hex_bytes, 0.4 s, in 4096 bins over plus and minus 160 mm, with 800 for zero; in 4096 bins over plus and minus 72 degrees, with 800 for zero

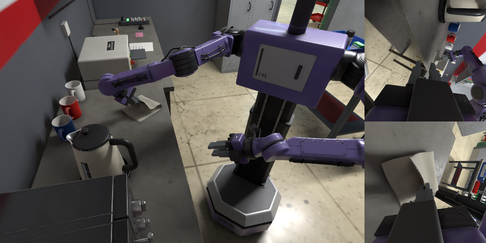R -221 642 890, 40 76 51, 47 -65 60, 3. L 117 598 531, -76 50 41, -44 -86 24, 24. Camera 1613, 0 66 75, 100 0 0

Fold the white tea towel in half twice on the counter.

8085F57E47F2805803FFF800800800800800800BE9
